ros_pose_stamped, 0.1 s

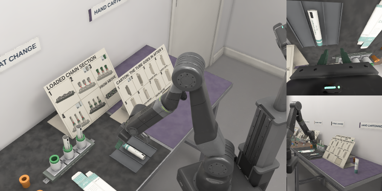R 376 -304 96, 33 -22 -92, 78 61 13, 40. Base. Camera 669 663 1307, -28 -69 -67, -93 37 2
pose: {position: {x: 0.3761, y: -0.3036, z: 0.0962}, orientation: {x: 0.441, y: 0.874, z: -0.025, w: 0.200}}
gripper: {position: 0.0400}
base: {forward: 0.0000, left: 0.0000, turn_left: 0.000}

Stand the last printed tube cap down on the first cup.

pose: {position: {x: 0.3451, y: -0.2928, z: 0.1012}, orientation: {x: 0.462, y: 0.878, z: -0.021, w: 0.126}}
